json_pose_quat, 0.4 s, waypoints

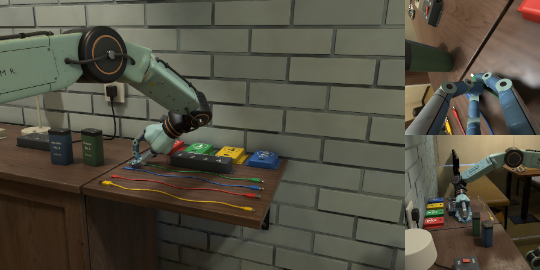R 620 -74 821, 8 76 -64, -7 -64 -77, 8, tips 0 11 130, 10 8 148, -8 9 148. Base. Camera -288 -491 1159, 94 22 -26, 23 -97 1
{"arm": {"position": [0.620, -0.074, 0.821], "rotation": [0.422, -0.905, 0.050, -0.023], "gripper": 0.008, "thumb": [0.000, 0.011, 0.130], "index": [0.010, 0.008, 0.148], "middle": [-0.008, 0.009, 0.148]}, "base": [0.000, 0.000, 0.000]}

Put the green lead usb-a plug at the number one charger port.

{"arm": {"position": [0.620, -0.074, 0.832], "gripper": 0.000, "thumb": [0.000, 0.012, 0.127], "index": [-0.001, -0.004, 0.142], "middle": [-0.002, -0.007, 0.142]}}
